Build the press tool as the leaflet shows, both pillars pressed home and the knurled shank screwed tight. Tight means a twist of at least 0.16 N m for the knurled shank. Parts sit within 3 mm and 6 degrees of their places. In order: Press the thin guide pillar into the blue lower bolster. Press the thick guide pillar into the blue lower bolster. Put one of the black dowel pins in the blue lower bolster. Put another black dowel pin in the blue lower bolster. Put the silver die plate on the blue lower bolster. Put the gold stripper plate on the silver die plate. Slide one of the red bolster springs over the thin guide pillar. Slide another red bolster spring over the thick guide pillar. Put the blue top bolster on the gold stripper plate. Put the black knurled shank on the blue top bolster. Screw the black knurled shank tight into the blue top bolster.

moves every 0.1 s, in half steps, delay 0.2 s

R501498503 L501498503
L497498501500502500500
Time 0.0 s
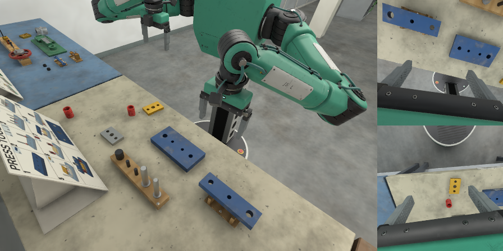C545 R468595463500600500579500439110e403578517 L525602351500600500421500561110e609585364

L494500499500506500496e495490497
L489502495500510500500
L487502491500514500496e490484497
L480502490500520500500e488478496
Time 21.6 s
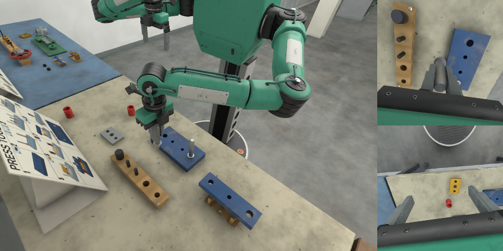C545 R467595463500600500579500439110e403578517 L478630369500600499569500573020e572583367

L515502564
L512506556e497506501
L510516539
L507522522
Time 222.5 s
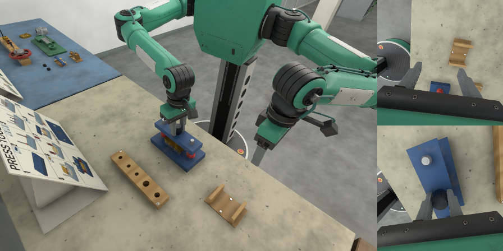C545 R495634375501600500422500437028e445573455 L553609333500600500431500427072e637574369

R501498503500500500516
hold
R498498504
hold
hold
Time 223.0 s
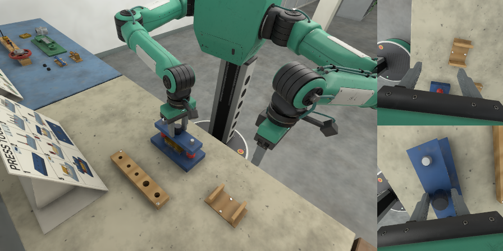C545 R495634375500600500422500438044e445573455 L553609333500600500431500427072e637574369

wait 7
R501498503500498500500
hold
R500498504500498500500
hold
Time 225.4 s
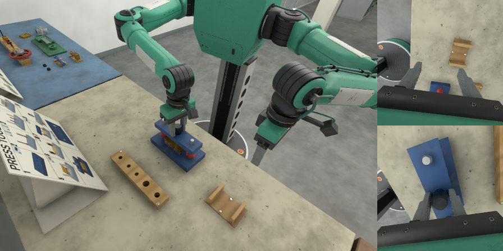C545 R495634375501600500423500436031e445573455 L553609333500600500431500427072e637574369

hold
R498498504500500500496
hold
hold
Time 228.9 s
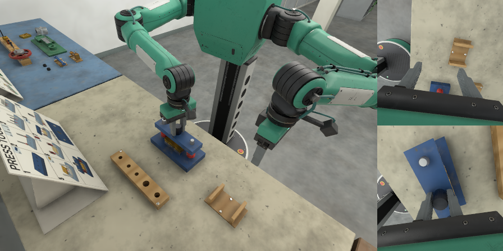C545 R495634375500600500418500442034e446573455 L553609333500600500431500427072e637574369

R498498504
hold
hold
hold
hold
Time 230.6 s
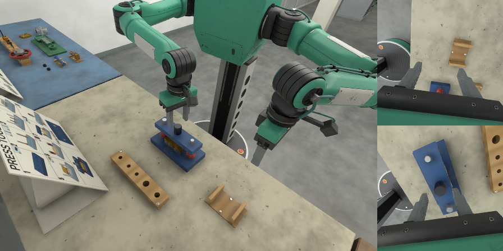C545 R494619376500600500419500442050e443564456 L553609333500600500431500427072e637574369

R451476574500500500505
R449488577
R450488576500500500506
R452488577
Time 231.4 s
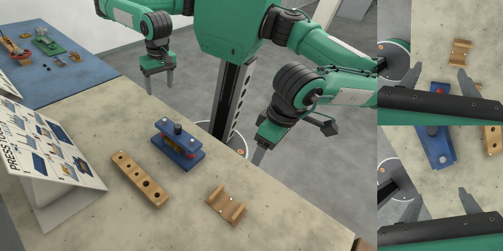C545 R474608406500600500419500442073e417560483 L553609333500600500431500427072e637574369

R450490576502500501503
R450490576
R453490575
R456490569
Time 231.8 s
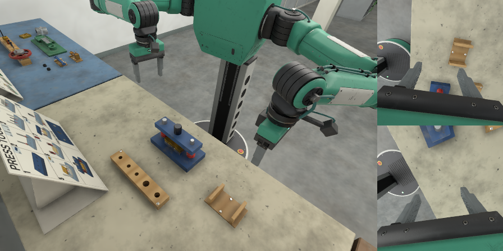C545 R463606422500600499419500442081e408561500 L553609333500600500431500427072e637574369

R462490561
R469492552
R474494543
R479496532
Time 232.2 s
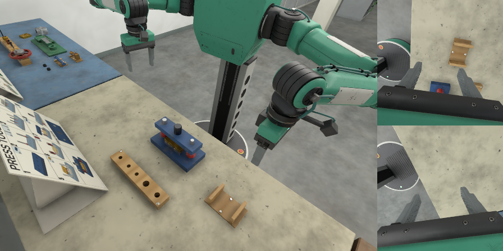C545 R454605436500600499419500442081e403561515 L553609333500600500431500427072e637574369

R486496522
R494498512e499494511
hold
hold
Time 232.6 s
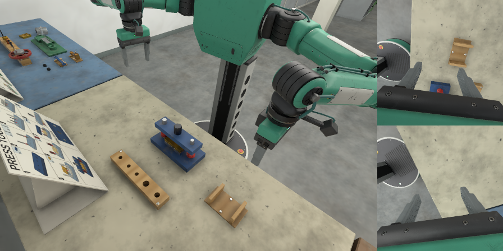C545 R450604442500600500419500442081e402561521 L553609333500600500431500427072e637575369

hold
R501498503
hold
hold
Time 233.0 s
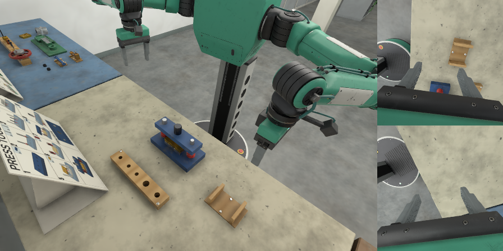C545 R450604442500600500419500442081e402560521 L553609333500600500431500427072e636575369

hold
hold
hold
hold
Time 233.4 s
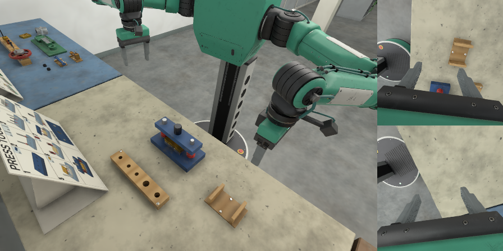C545 R450604442500600500419500442081e402560521 L553609333500600500431500427072e636575369

hold
hold
hold
hold
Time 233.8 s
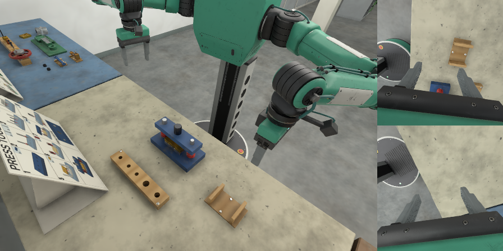C545 R450604442500600500419500442081e402560521 L553609333500600500431500427072e636575369

done
